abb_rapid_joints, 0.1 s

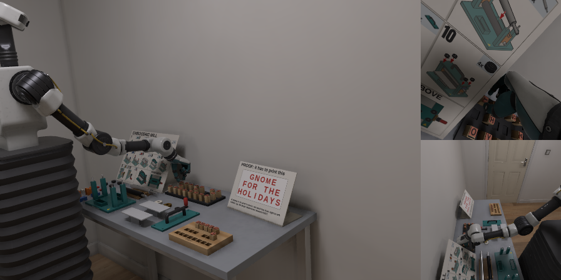R joints 37 -8 44 -9 -44 5, 635 -149 59, 0 0 -100, 100 4 0, 10, tips 15 29 125, 16 64 125, 6 44 75, -10 40 66, -21 39 59. Torso joints 461. Base. Camera -437 -1559 595, 66 72 -20, 72 -68 -8
MoveAbsJ [36.5,-7.8,44.4,-9.4,-44.0,4.7], vmax, fine, tool0;
g_MoveTo 9.6;
Set_thumb [14.7,29.3,124.6];
Set_index [15.6,64.3,125.1];
Set_middle [6.4,43.5,74.6];
Set_ring [-10.3,40.0,65.8];
Set_little [-21.3,39.0,59.2];
Set_torso [461.1];
Set_base [0.0,0.0,0.0];

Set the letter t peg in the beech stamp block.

MoveAbsJ [37.3,-7.5,40.6,-9.6,-41.1,5.2], vmax, fine, tool0;
g_MoveTo 9.9;
Set_thumb [14.6,29.4,124.5];
Set_index [15.5,64.3,125.1];
Set_middle [6.2,43.6,74.9];
Set_ring [-10.4,40.2,65.8];
Set_little [-21.1,39.0,59.3];
Set_base [0.0,0.2,0.0];
